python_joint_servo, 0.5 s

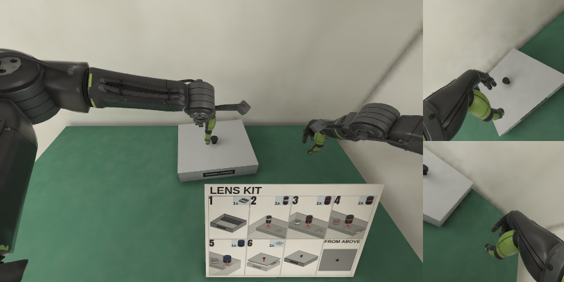R joints 115 76 -124 116 -117 52 -130, 476 -348 187, 0 0 -100, 100 0 0, 19, tips 15 23 124, 15 71 125, 6 44 74, -10 40 66, -21 40 59. L joints 106 16 -108 99 66 -69 85, 516 -8 217, -2 3 -100, -100 9 2, 57, tips 15 -11 124, 23 -82 125, 6 -82 126, -10 -41 66, -21 -39 60. Torso joints 472. Base. Camera 103 -5 621, 68 -2 -73, -3 -100 0
right.servo_j([2.004, 1.329, -2.157, 2.023, -2.046, 0.899, -2.261])
right.gripper.move(0.019)
right.move_thumb(0.015, 0.023, 0.124)
right.move_index(0.015, 0.071, 0.125)
right.move_middle(0.006, 0.044, 0.074)
right.move_ring(-0.010, 0.040, 0.066)
right.move_little(-0.021, 0.040, 0.059)
left.servo_j([1.850, 0.278, -1.890, 1.728, 1.153, -1.201, 1.488])
left.gripper.move(0.057)
left.move_thumb(0.015, -0.011, 0.124)
left.move_index(0.023, -0.082, 0.125)
left.move_middle(0.006, -0.082, 0.126)
left.move_ring(-0.010, -0.041, 0.066)
left.move_little(-0.021, -0.039, 0.060)
torso.move(0.472)
base.move(0.000, 0.000, 0.000)

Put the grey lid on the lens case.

finish()
